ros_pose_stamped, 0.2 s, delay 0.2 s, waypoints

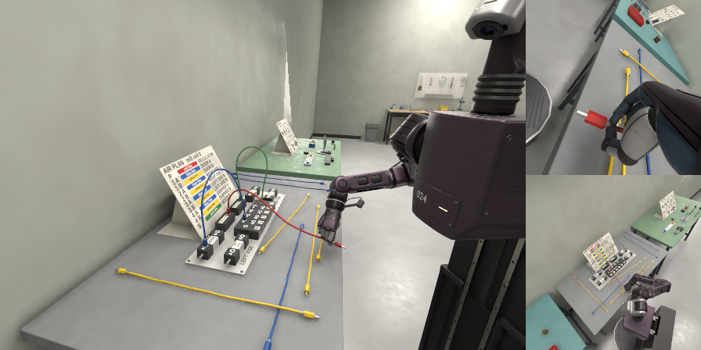R 198 -304 42, 0 2 -100, 57 82 2, 0, tips 14 30 91, 16 45 91, 6 38 52, -8 35 47, -18 35 43. Base. Camera 499 452 541, -8 -95 -31, -100 8 2
pose: {position: {x: 0.1979, y: -0.3041, z: 0.0418}, orientation: {x: -0.298, y: -0.954, z: -0.012, w: 0.003}}
gripper: {position: 0.0000}
thumb: {thumb_x: 0.0138, thumb_y: 0.0303, thumb_z: 0.0908}
index: {index_x: 0.0158, index_y: 0.0446, index_z: 0.0912}
middle: {middle_x: 0.0056, middle_y: 0.0380, middle_z: 0.0522}
ring: {ring_x: -0.0083, ring_y: 0.0351, ring_z: 0.0471}
little: {little_x: -0.0181, little_y: 0.0346, little_z: 0.0428}
base: {forward: 0.0000, left: 0.0000, turn_left: 0.000}

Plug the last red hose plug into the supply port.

pose: {position: {x: 0.2813, y: -0.3426, z: 0.0917}, orientation: {x: -0.335, y: -0.934, z: 0.004, w: -0.123}}
thumb: {thumb_x: 0.0168, thumb_y: 0.0454, thumb_z: 0.0819}
index: {index_x: 0.0191, index_y: 0.0317, index_z: 0.0832}
middle: {middle_x: 0.0056, middle_y: 0.0380, middle_z: 0.0521}
ring: {ring_x: -0.0081, ring_y: 0.0350, ring_z: 0.0470}
little: {little_x: -0.0178, little_y: 0.0346, little_z: 0.0427}
